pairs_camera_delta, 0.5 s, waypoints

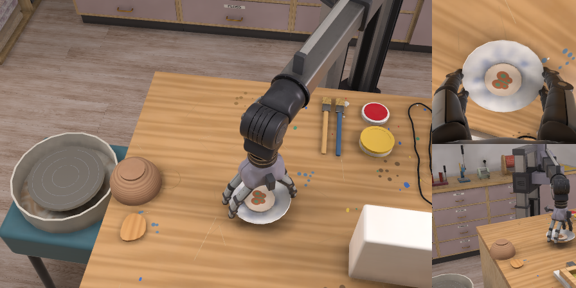R 98 118 1129, 4 61 79, 94 -29 18, 126, tips 19 -74 146, 18 70 147, -18 71 147, -18 -74 146. Camera 1007, -4 -61 -79

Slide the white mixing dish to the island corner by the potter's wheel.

position x=-15 y=-25 z=+20 grip=-12 thumb thumb_x=-1 thumb_y=+14 thumb_z=+4 index index_x=+0 index_y=-21 index_z=+5 middle middle_x=+0 middle_y=-22 middle_z=+5 ring ring_x=+0 ring_y=+24 ring_z=+6
